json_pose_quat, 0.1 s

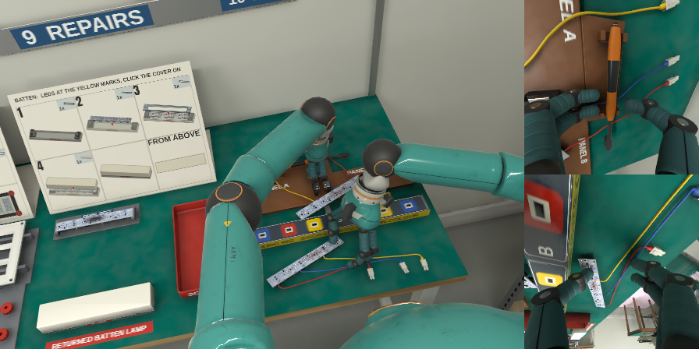R 417 4 28, -19 33 -93, -91 -40 4, 53, tips 0 -35 145, 12 35 146, -12 35 146. L 677 12 25, 31 0 -95, 95 0 31, 30, tips 0 24 130, 12 -23 131, -12 -23 131. Base. Camera -82 176 910, 65 -3 -76, -17 -98 -10
{"right": {"position": [0.417, 0.004, 0.028], "rotation": [0.087, -0.820, 0.539, 0.172], "gripper": 0.053, "thumb": [0.000, -0.035, 0.145], "index": [0.012, 0.035, 0.146], "middle": [-0.012, 0.035, 0.146]}, "left": {"position": [0.677, 0.012, 0.025], "rotation": [0.110, 0.700, 0.697, 0.111], "gripper": 0.030, "thumb": [0.000, 0.024, 0.130], "index": [0.012, -0.023, 0.131], "middle": [-0.012, -0.023, 0.131]}, "base": [0.000, 0.000, 0.000]}

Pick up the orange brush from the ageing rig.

{"right": {"position": [0.416, 0.003, 0.021], "rotation": [0.077, -0.819, 0.541, 0.177], "gripper": 0.059, "thumb": [0.000, -0.041, 0.146], "index": [0.012, 0.036, 0.146], "middle": [-0.012, 0.036, 0.146]}, "left": {"rotation": [0.110, 0.699, 0.698, 0.111], "gripper": 0.029, "thumb": [0.000, 0.022, 0.130], "index": [0.012, -0.020, 0.131], "middle": [-0.012, -0.021, 0.131]}}
